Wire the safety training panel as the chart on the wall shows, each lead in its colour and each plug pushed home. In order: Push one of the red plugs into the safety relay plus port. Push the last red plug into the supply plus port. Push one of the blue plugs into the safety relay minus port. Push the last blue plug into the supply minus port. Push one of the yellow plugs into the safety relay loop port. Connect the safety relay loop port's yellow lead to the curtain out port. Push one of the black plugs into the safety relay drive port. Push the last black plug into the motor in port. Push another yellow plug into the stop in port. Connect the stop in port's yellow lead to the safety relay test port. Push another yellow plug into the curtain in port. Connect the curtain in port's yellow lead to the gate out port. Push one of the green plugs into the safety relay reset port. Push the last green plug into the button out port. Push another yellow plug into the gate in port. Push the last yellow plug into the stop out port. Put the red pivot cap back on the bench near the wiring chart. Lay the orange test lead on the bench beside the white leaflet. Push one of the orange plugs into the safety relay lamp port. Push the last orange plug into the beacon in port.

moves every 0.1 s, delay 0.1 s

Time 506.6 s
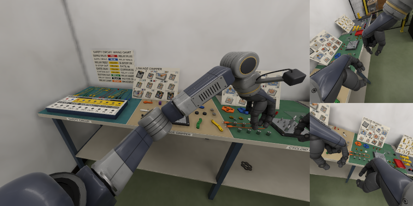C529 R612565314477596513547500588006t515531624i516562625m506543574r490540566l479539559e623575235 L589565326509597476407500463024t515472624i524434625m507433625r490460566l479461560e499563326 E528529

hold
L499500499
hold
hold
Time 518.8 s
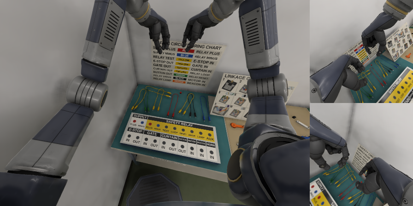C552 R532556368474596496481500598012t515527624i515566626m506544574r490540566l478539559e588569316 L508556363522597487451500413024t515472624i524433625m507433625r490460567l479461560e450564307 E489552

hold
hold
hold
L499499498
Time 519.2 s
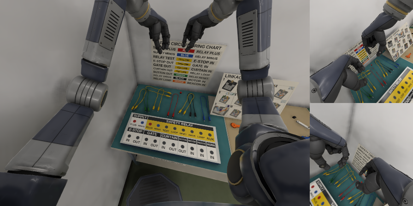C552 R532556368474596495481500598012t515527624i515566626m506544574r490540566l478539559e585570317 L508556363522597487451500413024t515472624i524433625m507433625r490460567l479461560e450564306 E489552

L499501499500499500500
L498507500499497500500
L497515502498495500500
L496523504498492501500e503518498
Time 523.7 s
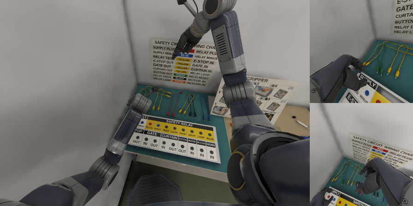C552 R522571376450585485521528594012t515527624i515566626m506544574r490540566l478539559e577578319 L479639351518597518569500428024t515472624i524433625m507433625r490460567l479461560e451628263 E489552

R482537511486525506500
R481541510486527505500
R480544508486529504500e481515500
R480547505486530503500e482516498
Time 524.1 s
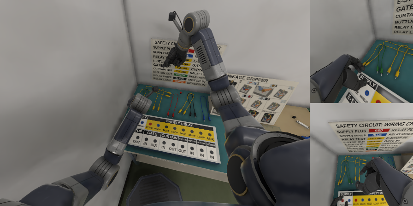C552 R514589382438578490551550570012t515527624i515566626m506544574r490540566l478539559e569586320 L479639351518597518569500428024t515472624i524433625m507433625r490460567l479461560e451628263 E489552

R482550502487531501500e480517497
R483553499489532499500e478518496
R482560497491532496500e474522493
R483561497497521492500e468527488
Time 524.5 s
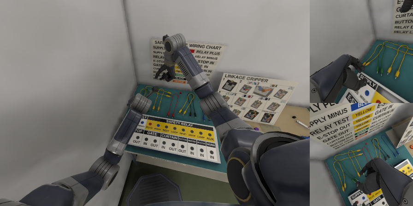C552 R506613384436577507575560528012t515527624i515566626m506544574r490540566l478539559e560593318 L479639351518597518569500428024t515472624i524433625m507433625r490460567l479461560e451628263 E489552

R486550499503503489500e467529484
R495537500505494488500e469526482
R507526500503499489500e472521483
R517519499500508492500e474514486
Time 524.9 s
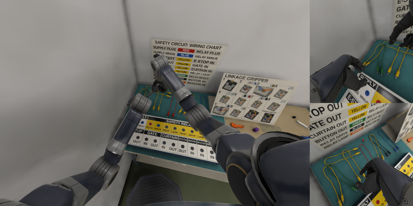C552 R503634384450585513585547524012t515527624i515566626m506544574r490540566l478539559e547606311 L479639351519597518569500428024t515472624i524433625m507433625r490460567l479461560e451628263 E489552

R522517496497513493500e476510488
R524519492495514492500e477508488
R523521488494514491500e479507488
R522523484494513491500e481506488
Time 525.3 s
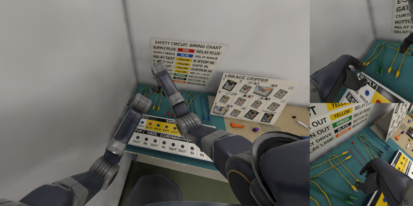C552 R514644382465592516594535502012t515527624i515566626m506544574r490540566l478539559e534612304 L479639351519597518569500428024t515472624i524433625m507433625r490460567l479461560e451628263 E489552

R521523480493511491500e483506487
R520522478492510491500e484505488 L500500498
R519521477492509491500e486504489
R517519477493508491500e488503490
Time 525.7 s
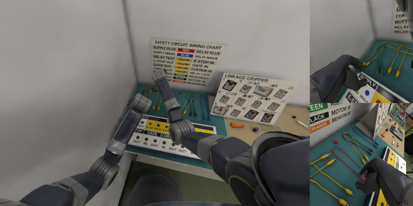C552 R524655372480597509596522483012t515527624i515566626m506544574r490540566l478539559e527615298 L479639351519597518569500428024t515472624i524433625m507433625r490460567l479461560e451628263 E489552

R515518477493507491500e490502491
R513515479493505492500e491502492
R511513481494504493500e492502493
R509510483495503494500e493501495
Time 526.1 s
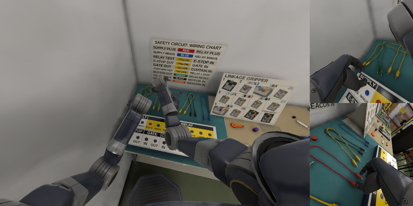C552 R530662364491600501596509474012t515527624i515566626m506544574r490540566l478539559e524617294 L479639351519597518569500428024t515472624i524433625m507433625r490460567l479461560e451628263 E489552

R507507486496503495500e495500496
R505506488497502496500e497500498
R504504492498501497500e498500499
R502501496
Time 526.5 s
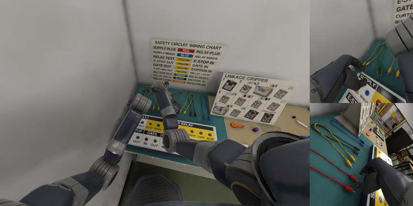C552 R533666358498600496596501471012t515527624i515566626m506544574r490540566l478539559e522618291 L479639351519597518569500428024t515472624i524433625m507433625r490460567l479461560e451628263 E489552

R500500498
hold
hold
R500512498499499500500
R500524498499498500500
